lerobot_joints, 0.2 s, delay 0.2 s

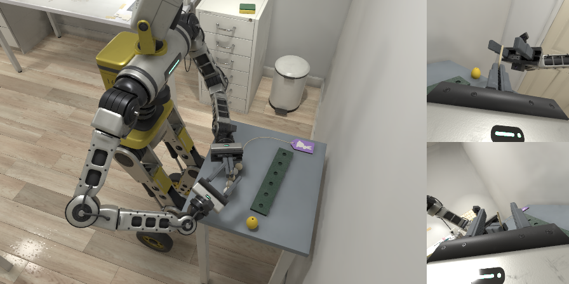R joints -6 59 -23 105 -5 52 -108, 377 -183 165, 36 90 24, 91 -29 -29, 54. L joints 17 16 -64 101 -139 -2 -15, 366 -156 119, 43 -90 9, -90 -43 4, 3. Torso joints 420. Base. Camera 534 -743 1021, -23 59 -77, 93 36 0
{"right_j1.pos": -6.5, "right_j2.pos": 59.2, "right_j3.pos": -23.4, "right_j4.pos": 104.6, "right_j5.pos": -4.9, "right_j6.pos": 52.4, "right_j7.pos": -108.0, "right_grip.pos": 49, "left_j1.pos": 17.5, "left_j2.pos": 16.3, "left_j3.pos": -64.2, "left_j4.pos": 101.0, "left_j5.pos": -139.5, "left_j6.pos": -1.6, "left_j7.pos": -15.4, "left_grip.pos": 3, "t1.pos": 420.3, "forward.pos": 0.0, "left.pos": 0.0, "turn_left.pos": 0.0}

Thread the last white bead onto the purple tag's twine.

{"right_j1.pos": -9.8, "right_j2.pos": 62.9, "right_j3.pos": -20.1, "right_j4.pos": 103.7, "right_j5.pos": -3.1, "right_j6.pos": 55.3, "right_j7.pos": -108.2, "right_grip.pos": 49, "left_j1.pos": 18.3, "left_j2.pos": 16.4, "left_j3.pos": -63.9, "left_j4.pos": 102.2, "left_j5.pos": -141.7, "left_j6.pos": 0.3, "left_j7.pos": -18.1, "left_grip.pos": 0, "t1.pos": 420.3, "forward.pos": 0.0, "left.pos": 0.0, "turn_left.pos": 0.0}
